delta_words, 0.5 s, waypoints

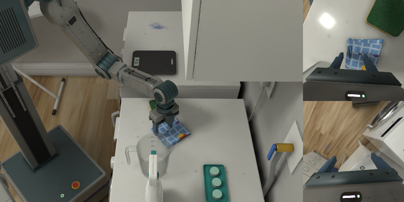R -308 923 239, 0 100 0, 73 0 69, 110. L 23 1061 761, -4 100 -4, 81 6 58, 62. Camera 1102, -2 76 65, 100 2 0

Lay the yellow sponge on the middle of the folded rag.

R away 1 tipaway 0 L left 4 up 36 away 66 tipnear 7 ccw 33 tipright 9
